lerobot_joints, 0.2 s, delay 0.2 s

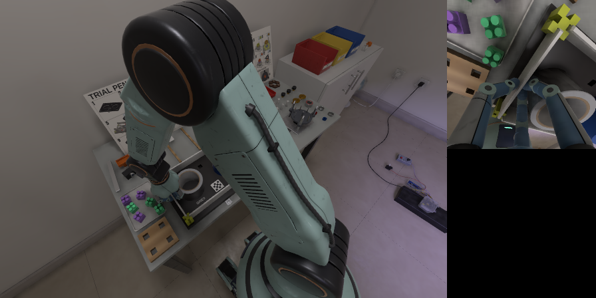R joints -21 25 122 -11 29 120, 355 135 62, -3 -5 -100, 0 -100 5, 1, tips 0 -12 146, 6 5 146, -6 5 146. Torso joints 270. Base. Camera 31 163 710, 46 -38 -80, -63 -78 0
{"j1.pos": -21.0, "j2.pos": 25.1, "j3.pos": 121.8, "j4.pos": -10.7, "j5.pos": 28.6, "j6.pos": 120.4, "grip.pos": 1, "thumb_x.pos": 0.0, "thumb_y.pos": -11.8, "thumb_z.pos": 146.3, "index_x.pos": 5.6, "index_y.pos": 4.7, "index_z.pos": 145.9, "middle_x.pos": -5.5, "middle_y.pos": 4.7, "middle_z.pos": 146.0, "t1.pos": 269.7, "forward.pos": 0.0, "left.pos": 0.0, "turn_left.pos": 0.0}

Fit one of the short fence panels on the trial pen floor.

{"j1.pos": -21.3, "j2.pos": 25.2, "j3.pos": 122.2, "j4.pos": -11.8, "j5.pos": 27.8, "j6.pos": 121.8, "grip.pos": 0, "thumb_x.pos": 0.0, "thumb_y.pos": -12.7, "thumb_z.pos": 146.3, "index_x.pos": 6.6, "index_y.pos": 4.9, "index_z.pos": 146.0, "middle_x.pos": -6.5, "middle_y.pos": 4.9, "middle_z.pos": 146.1, "t1.pos": 269.7, "forward.pos": -0.1, "left.pos": 0.1, "turn_left.pos": 0.0}
